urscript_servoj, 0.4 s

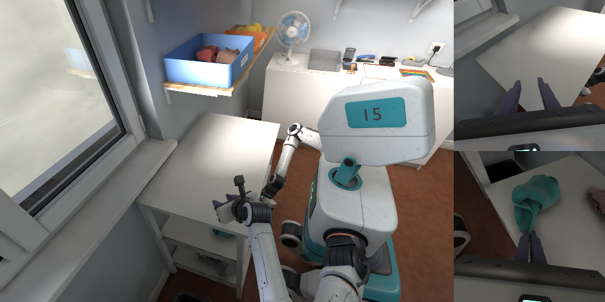R joints 64 50 -110 123 -161 39 53, 386 -73 478, 39 48 -78, 77 -64 0, 6. L joints 134 66 -105 130 -81 54 28, 447 134 881, 56 -49 -67, -66 -75 -1, 44. Torso joints 81. Base. Camera 254 578 1545, 27 -70 -66, -94 -34 -2
servoj([1.1132, 0.8750, -1.9251, 2.1388, -2.8094, 0.6736, 0.9315]) # right
rq_move(244) # right
servoj([2.3368, 1.1593, -1.8344, 2.2731, -1.4188, 0.9483, 0.4821]) # left
rq_move(168) # left
set_torso([0.081])
set_base([0.000, 0.000, 0.0000])

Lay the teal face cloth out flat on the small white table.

servoj([1.1368, 0.9016, -1.9284, 2.1742, -2.7829, 0.6952, 0.9191]) # right
rq_move(255) # right
set_base([0.000, 0.000, 0.0004])
